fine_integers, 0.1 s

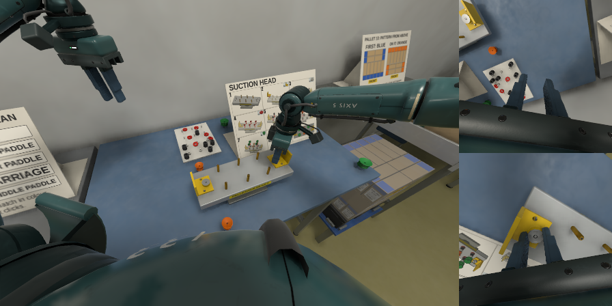R 498 -44 945, 0 0 -100, -98 18 0, 23. L 389 400 1162, 0 0 -100, -4 100 0, 28. Base. Head 15 46. Camera 107 21 1339, 67 18 -72, 26 -97 0
49807,-4403,94491,-20052,24177,43,2330,38942,39967,116237,590,-31364,12,2806,0,0,0,2616,8032

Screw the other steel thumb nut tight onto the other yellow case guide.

49929,-4466,94596,-19805,24394,-41,29,38960,39951,116238,592,-31362,12,2806,3,-5,-1,2622,8030
